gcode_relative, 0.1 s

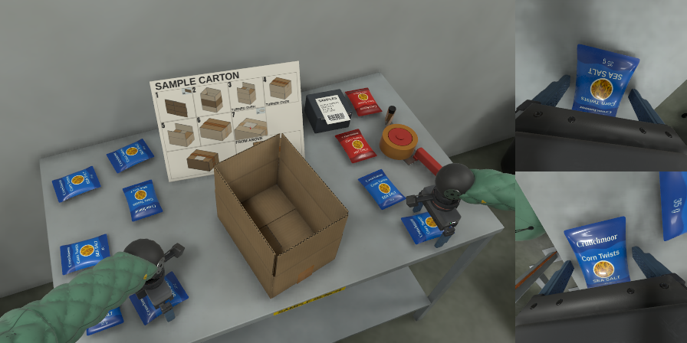R 645 -315 17, 0 0 -100, 100 -9 0, 107. L 730 425 15, 0 0 -100, -98 -20 0, 107. Base. Camera 240 385 1110, 55 -25 -80, -39 -92 2

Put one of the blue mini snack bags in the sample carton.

T1 G91 G1 X0.0 Y0.1 Z-0.5
